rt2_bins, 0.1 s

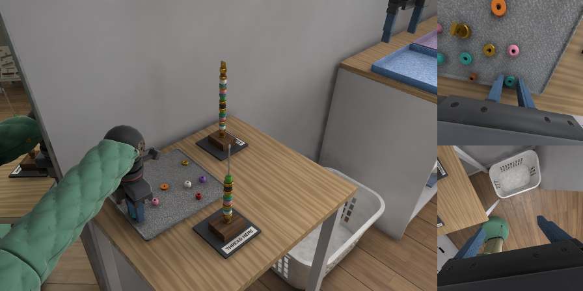R 594 -440 363, 0 0 -100, 0 -100 0, 110. L 741 299 20, -1 0 -100, -100 -7 1, 28. Base. Camera 106 528 712, 64 -49 -60, -60 -80 1

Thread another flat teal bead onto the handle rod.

0 128 128 128 128 128 128 0 128 128 128 128 127 128 197 128 128 128
